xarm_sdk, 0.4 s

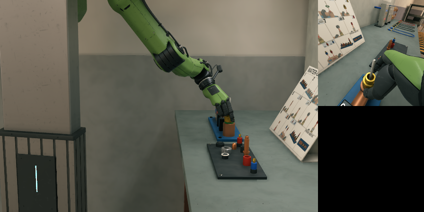R 313 -573 85, 18 -37 -91, -90 -44 0, 23, tips 14 19 124, 16 71 125, 7 43 66, -10 40 59. Base. Camera -1669 -723 560, 95 20 -22, 21 -98 1
arm.set_servo_cartesian([312.8, -572.9, 85.3, 180.0, -24.4, -63.7])
arm.set_gripper_position(206)
arm.move_thumb(13.5, 18.9, 123.9)
arm.move_index(15.8, 71.0, 125.3)
arm.move_middle(6.8, 43.3, 65.9)
arm.move_ring(-9.7, 40.2, 58.5)
base.move(0.0, 0.0, 0.0)

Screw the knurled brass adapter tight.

arm.set_servo_cartesian([312.0, -573.0, 84.7, 180.0, -24.4, -56.4])
arm.set_gripper_position(226)
arm.move_thumb(14.0, 18.4, 123.9)
arm.move_index(14.6, 75.3, 125.2)
arm.move_middle(6.8, 43.2, 72.5)
arm.move_ring(-9.7, 40.2, 63.6)
base.move(0.0, -0.1, 0.0)
